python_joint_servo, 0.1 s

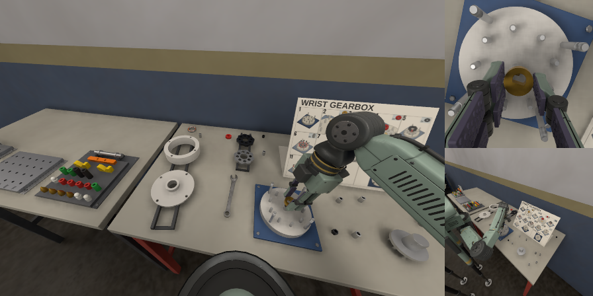R joints 97 98 -67 129 121 -100 -71, 502 -137 80, -6 17 -98, 95 32 -1, 30. Torso joints 611. Base. Head 12 42. Camera 238 17 487, 73 15 -67, 21 -98 0
arm.servo_j([1.690, 1.707, -1.168, 2.251, 2.112, -1.740, -1.232])
arm.gripper.move(0.030)
torso.move(0.611)
base.move(0.000, 0.000, 0.000)
head.move(0.210, 0.735)

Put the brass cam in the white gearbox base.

arm.servo_j([1.695, 1.704, -1.167, 2.258, 2.112, -1.739, -1.230])
arm.gripper.move(0.021)
head.move(0.212, 0.735)
